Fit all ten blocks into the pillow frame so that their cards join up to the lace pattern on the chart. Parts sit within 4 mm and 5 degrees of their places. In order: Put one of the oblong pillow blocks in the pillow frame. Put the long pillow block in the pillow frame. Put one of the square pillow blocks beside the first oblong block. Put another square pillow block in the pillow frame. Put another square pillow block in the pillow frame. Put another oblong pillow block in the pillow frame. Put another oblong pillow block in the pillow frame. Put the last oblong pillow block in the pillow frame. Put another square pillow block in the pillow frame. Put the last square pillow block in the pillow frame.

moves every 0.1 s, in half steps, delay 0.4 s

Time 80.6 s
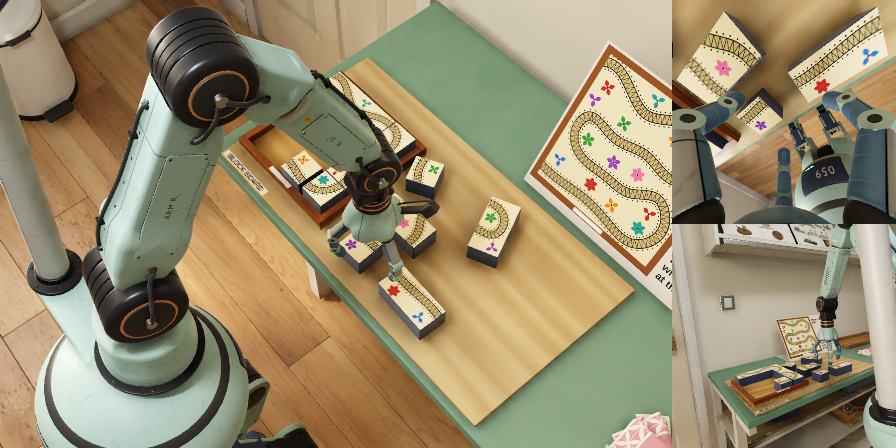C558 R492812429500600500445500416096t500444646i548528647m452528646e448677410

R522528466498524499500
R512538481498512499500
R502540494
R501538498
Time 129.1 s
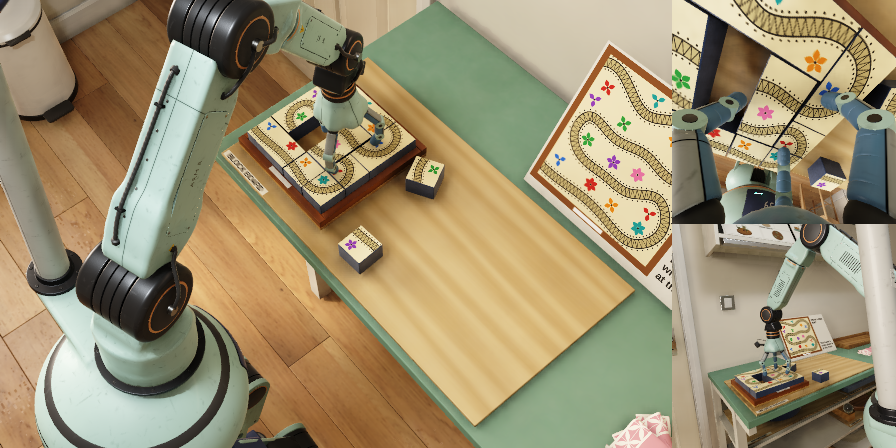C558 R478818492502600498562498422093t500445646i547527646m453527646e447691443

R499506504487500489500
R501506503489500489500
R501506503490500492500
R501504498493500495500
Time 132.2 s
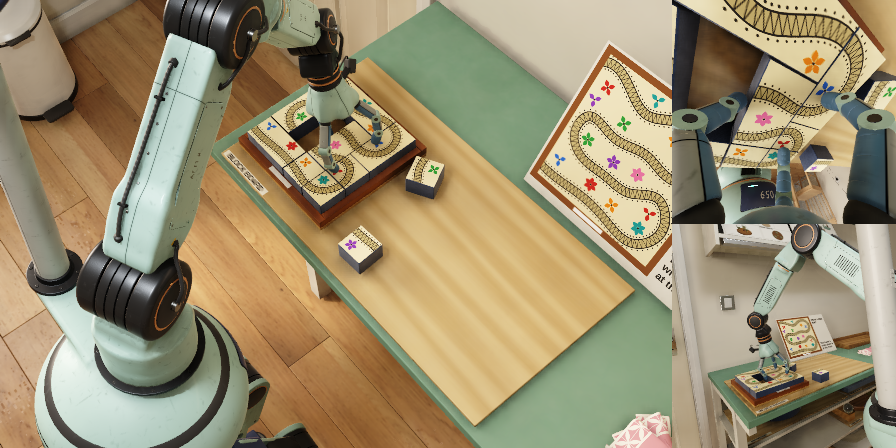C558 R478819492517596480560473424092t500446646i547527646m453527646e444696450

R505460498499504502500t500505500i495497500m505498500
R518468492501516503500t500505500
R532480489505526504500t500505500m505497500
R540490486507532505500t500501500m502499500
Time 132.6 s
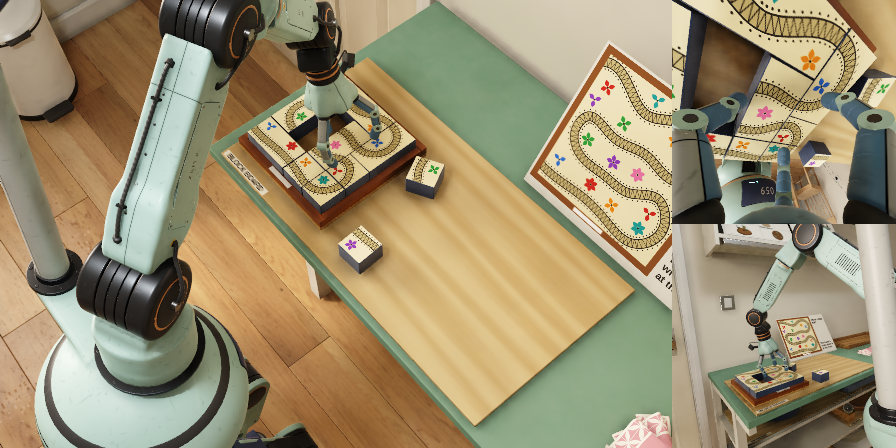C558 R478816492517596480560473424092t500446646i547527646m453527646e443694448

R541496484507536503500t500505500i493496500m507496500
R541500484507536503500t500503500i497498500m503498500
R541500484507534503500t500507499i491495499m509495499
R541500484507534503500t500499500i502501500m498501500
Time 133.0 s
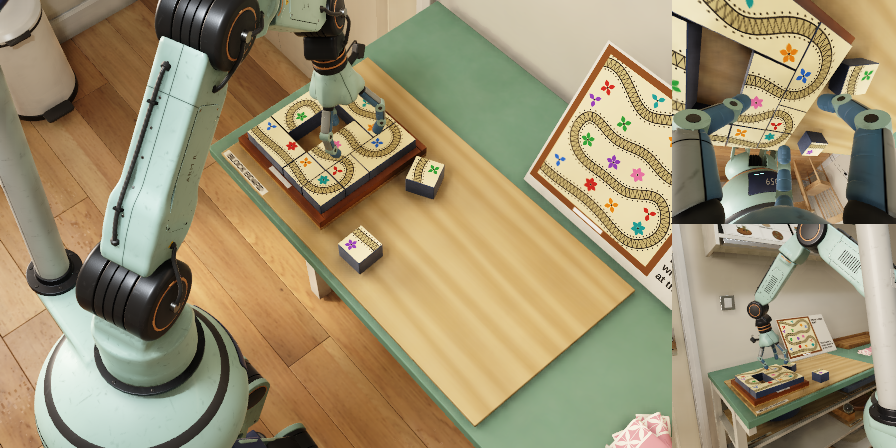C558 R482809491512597480549477416082t500451646i543525646m457525646e445692444

R541500484508534501500
R540500481508534501500
R539500483509534499500
R541500484509534499500
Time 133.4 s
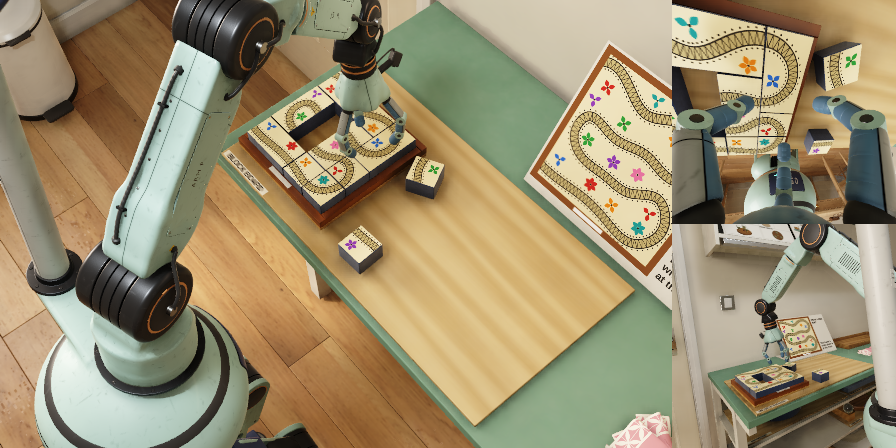C558 R491808487505599483526483405070t500456646i537521646m463521646e451693441

R541500484509534499500
R539500483509534499500
R539502483509534499500
R539504483510534497500
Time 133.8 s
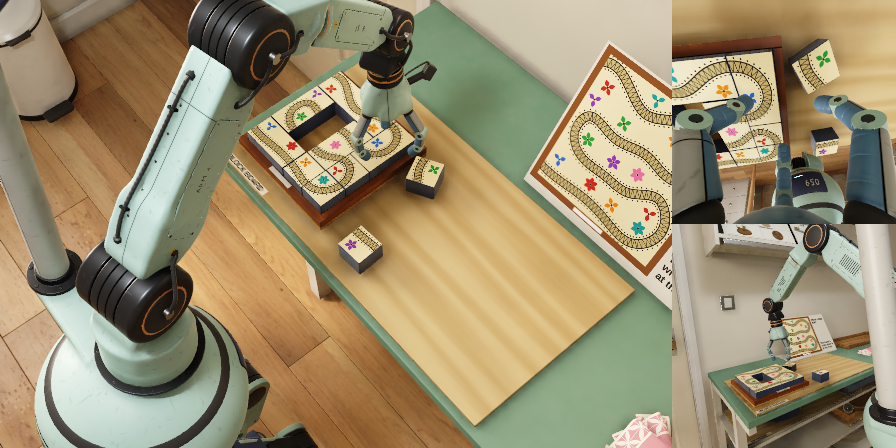C558 R500808484500599489500489401078t500453646i540523646m459523646e455693438

R538510485508532497500
R526526489505522498500
R514542492503512499500
R506546496501506498500
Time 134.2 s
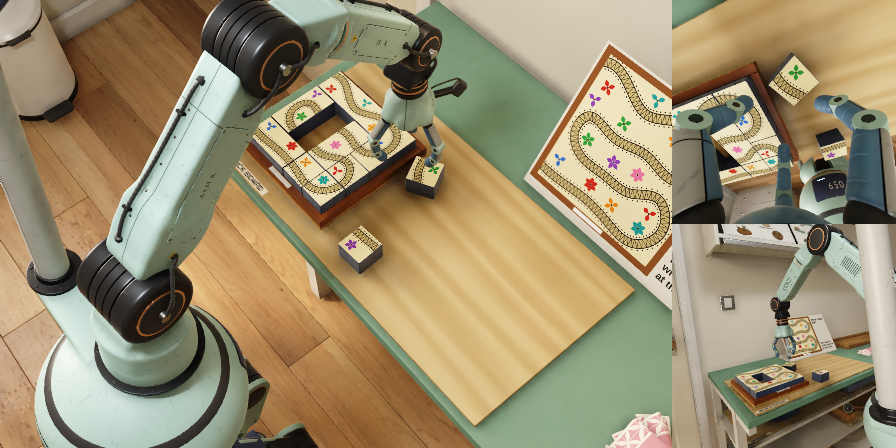C558 R507809481499600495477495403078t500453646i541523646m459524646e458694435

R502544501
R499536502
R498530499
R500522500
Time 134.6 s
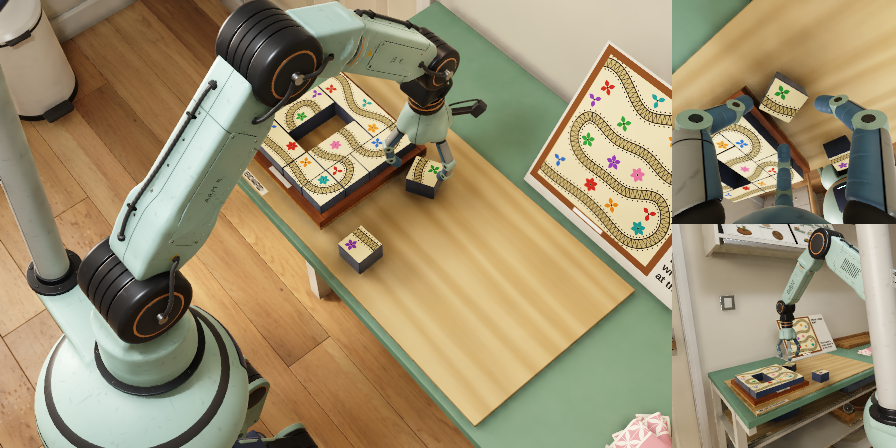C558 R513814478499600500460499408078t500453646i541523646m459524646e462697435

R500514500
hold
hold
R500500500
